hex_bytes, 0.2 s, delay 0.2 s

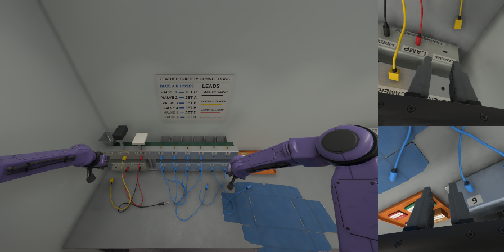R 259 679 402, 15 93 34, -92 0 39, 26. L -458 606 412, -6 93 37, -99 0 -15, 30. Base. Head 0 38. Camera 787, 0 62 79, 100 0 0

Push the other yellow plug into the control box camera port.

81270483788B7FD96EB9C87C8798F67EB8067B4AE4800800800800800
